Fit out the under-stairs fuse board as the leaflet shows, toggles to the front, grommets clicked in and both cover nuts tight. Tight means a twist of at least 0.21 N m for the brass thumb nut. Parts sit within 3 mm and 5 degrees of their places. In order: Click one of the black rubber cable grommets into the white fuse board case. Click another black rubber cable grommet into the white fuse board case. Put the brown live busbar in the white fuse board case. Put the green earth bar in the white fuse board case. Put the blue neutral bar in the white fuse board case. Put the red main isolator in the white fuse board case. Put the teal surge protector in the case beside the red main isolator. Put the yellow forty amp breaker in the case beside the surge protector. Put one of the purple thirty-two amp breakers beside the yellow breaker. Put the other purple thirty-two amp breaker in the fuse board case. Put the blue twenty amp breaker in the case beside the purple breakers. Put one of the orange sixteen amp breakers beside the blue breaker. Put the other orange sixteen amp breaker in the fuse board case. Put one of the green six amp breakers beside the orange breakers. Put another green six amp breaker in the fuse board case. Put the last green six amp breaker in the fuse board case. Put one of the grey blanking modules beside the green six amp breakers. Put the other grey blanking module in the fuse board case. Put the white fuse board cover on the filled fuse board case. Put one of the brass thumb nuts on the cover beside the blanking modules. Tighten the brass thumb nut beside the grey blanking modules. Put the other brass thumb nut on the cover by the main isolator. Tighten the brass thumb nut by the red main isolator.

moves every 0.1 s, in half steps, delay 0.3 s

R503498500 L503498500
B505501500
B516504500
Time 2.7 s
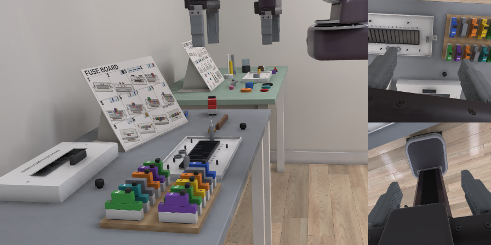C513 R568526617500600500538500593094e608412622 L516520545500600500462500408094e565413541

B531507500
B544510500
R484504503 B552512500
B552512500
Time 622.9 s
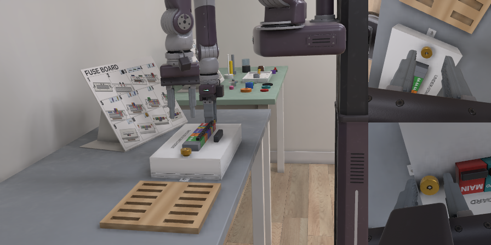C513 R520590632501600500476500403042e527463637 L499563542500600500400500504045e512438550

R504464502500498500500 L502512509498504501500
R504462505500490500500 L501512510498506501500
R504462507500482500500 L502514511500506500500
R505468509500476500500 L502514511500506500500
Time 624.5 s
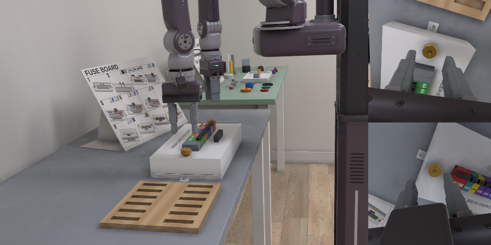C513 R522571636500600499536499407042e531444641 L499576549500600500402500518042e503450551

R508488509500468500500 L502518506500502500500
R508486509500470500500 L501518504
R509486508502470499500 L501516502501502502500
R509488508502470499500e507490505 L501516502
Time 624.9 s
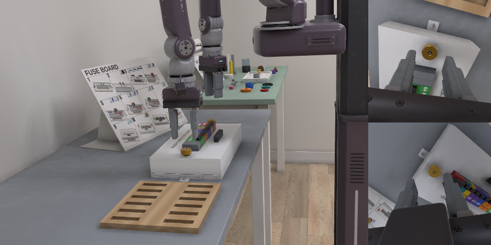C513 R523568637500600499554499416042e532442642 L499580550500600499402500520042e501452552

R508488509500470500500 L503518500
R509488511500470500500 L504518502
R508484509500470500500 L501514502
R508486509502470499500 L501516502
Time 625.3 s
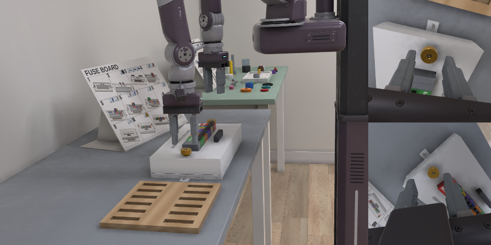C513 R524565638500600499571500430042e533439643 L499584551500600500402500522042e499456551

R508488509502474499500e512492508 L503514500
R505490506501480502500 L503512500
R508496506500484500500e519500510 L504508502
R504492505502488499500 L501500502
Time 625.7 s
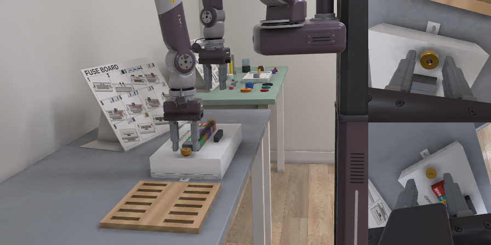C513 R525562640500600499585500448042e534436644 L499588551500600500402500522042e498461550

R505496506502492499500
L501500502
hold
hold
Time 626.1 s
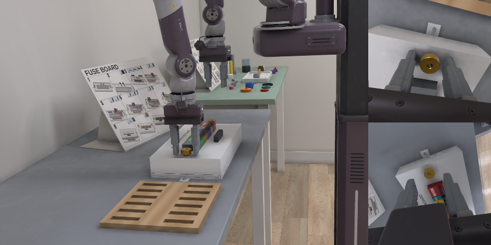C513 R526561640499600499591500459042e536435646 L499590551500600500402500521042e498463550

hold
R504500502500500500500 L503498503499500498460
L503498503499500498460
L503498503500500500465
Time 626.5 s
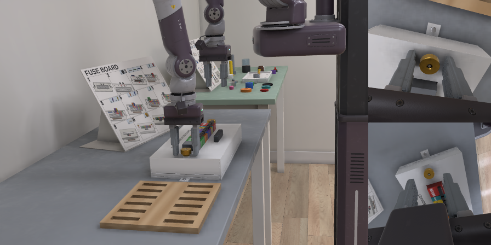C513 R526561641500600499592500460042e536434646 L499590551500600500402500521042e498463550

hold
hold
hold
hold
